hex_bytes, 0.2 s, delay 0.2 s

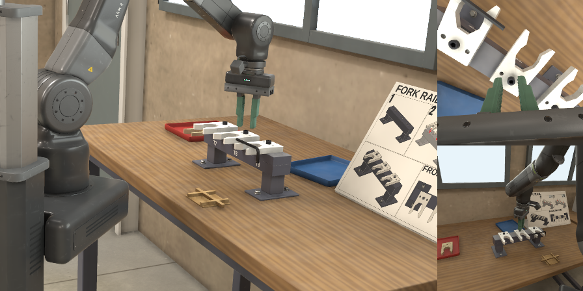R 93 385 1722, 0 100 -1, -94 0 33, 22. Base. Camera 529, 2 25 97, 100 -6 0

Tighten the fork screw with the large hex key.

8768037E77FD805391CCD800800800
